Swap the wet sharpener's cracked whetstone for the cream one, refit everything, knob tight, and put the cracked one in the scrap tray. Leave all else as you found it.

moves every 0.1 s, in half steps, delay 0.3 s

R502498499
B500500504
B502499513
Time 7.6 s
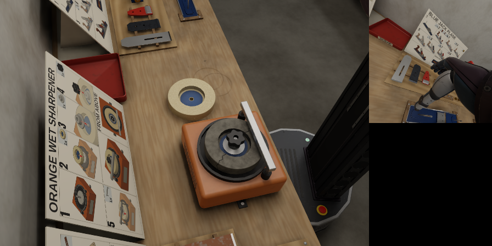C556 R499649498499600499400500505081t513490603i518589604m503590605r489590602l476588586e584606525

B503497527
R499500496 B505495541
B506494553
B508493562
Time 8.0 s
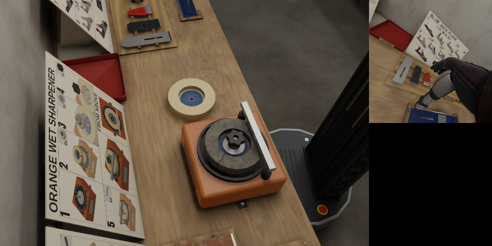C556 R497649495499600499400499502081t513490603i518589604m503590605r489590602l476588586e582606524

B508493570
B509493575
B510492578
B510492578
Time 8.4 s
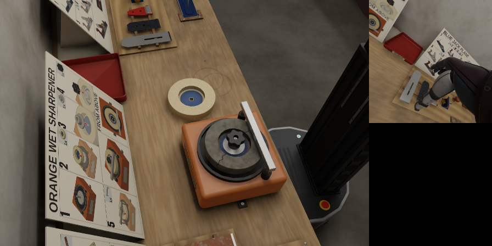C556 R483649469500600499401500484081t513490603i518589604m503590605r489590602l476588586e560606513

B509492574
B508493569
B507494561
B506495551
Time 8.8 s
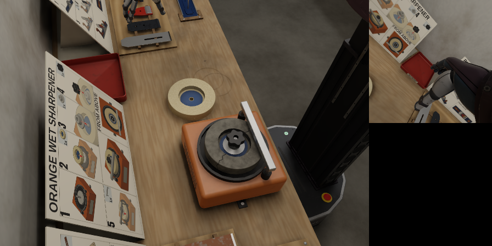C556 R474649439500600499406500465081t513490603i518589604m503590605r489590602l476588586e543606500

B505496539
B503497526
B501499512
hold
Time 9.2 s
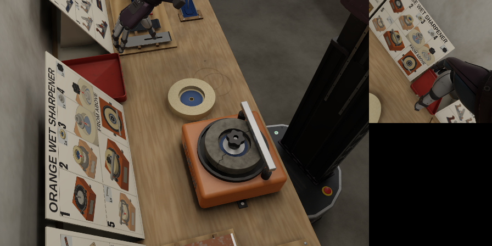C556 R471649413500600499414500449081t513490603i518589604m503590605r489590602l476588586e528606483

hold
hold
hold
hold
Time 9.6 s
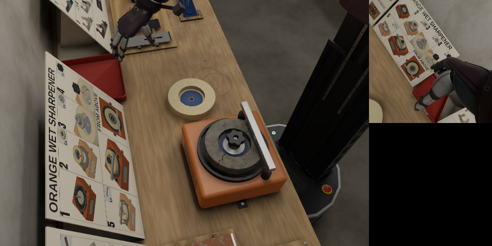C556 R471649408500600499415500447081t513490603i518589604m503590605r489590602l476588586e524606478

hold
Re499504503
R504496499
Re498512501
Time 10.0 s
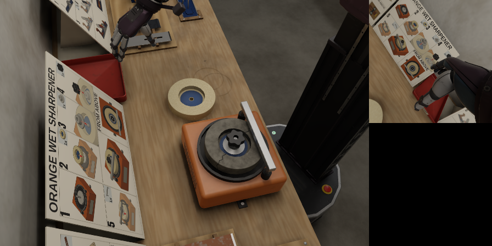C556 R471649408500600499415500447081t513490603i518589604m503590605r489590602l476588586e525606479

R502496499e498514501
Re498520501
Re498518501
Re498522501
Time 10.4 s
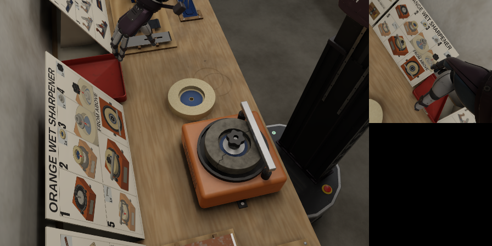C556 R471649408500600499415500447081t513490603i518589604m503590605r489590602l476588586e524609479

Re497524499
Re497524499
Re497522499
Re496522498
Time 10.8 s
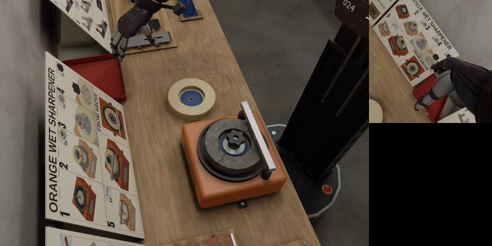C556 R471649408500600499415499447081t513490603i518589604m503590605r489590602l476588586e524613478

Re496524498
Re496526498
Re497528495
Re497526495
